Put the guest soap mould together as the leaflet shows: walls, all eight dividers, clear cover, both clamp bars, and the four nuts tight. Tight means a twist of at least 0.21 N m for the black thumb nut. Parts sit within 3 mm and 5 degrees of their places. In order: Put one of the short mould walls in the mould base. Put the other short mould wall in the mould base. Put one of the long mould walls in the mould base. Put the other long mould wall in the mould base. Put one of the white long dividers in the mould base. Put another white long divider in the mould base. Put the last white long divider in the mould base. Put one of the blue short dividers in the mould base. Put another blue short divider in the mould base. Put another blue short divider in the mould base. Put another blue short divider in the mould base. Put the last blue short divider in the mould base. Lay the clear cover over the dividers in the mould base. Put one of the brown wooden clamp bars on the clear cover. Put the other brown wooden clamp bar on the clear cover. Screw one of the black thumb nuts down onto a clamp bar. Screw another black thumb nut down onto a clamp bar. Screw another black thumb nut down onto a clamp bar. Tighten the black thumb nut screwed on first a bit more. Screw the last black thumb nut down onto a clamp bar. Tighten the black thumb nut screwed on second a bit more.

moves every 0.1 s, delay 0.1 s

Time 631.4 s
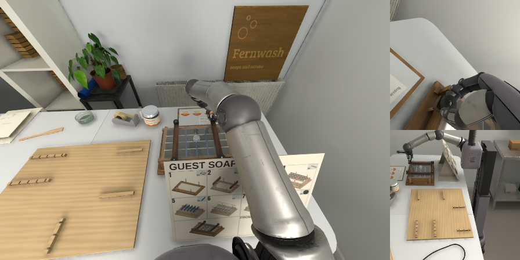C548 R524614369500600500600500491019t513523604i521553606m504555605r492536547e524547302 E494549

R499499498499484500500t500497500i500503500m500503500
R500499498500474500500t500497500i500503500m500503500
R500499499500464500500t499493500i500509500m500508500r500499503
R500499499500454500500t500494500i499508499m500506499r500498505
R500499499500446500500t500496500i499505499m501504499r500498507e521463480
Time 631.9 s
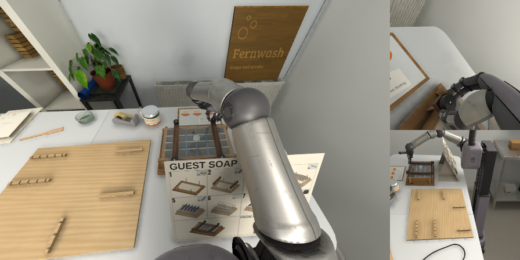C548 R524614369501600499599500517029t513518604i521559606m504560606r492536547e526540299 E494549

R499499499500441500500t500499500
R499498498500439500500r500500504
R499498498500438501500
R499499498500438501500e549489489
R499499498500439501500r500500501
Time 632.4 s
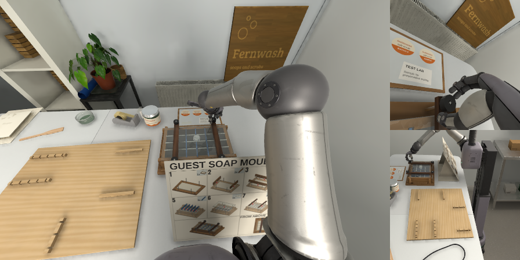C548 R524614369501600499553500585037t513515604i520564605m505564605r492534555e539527292 E494549

R499500498500442501500
R499499499501450501500e574531501
R501499500501460501500
R502498501501475500500
hold
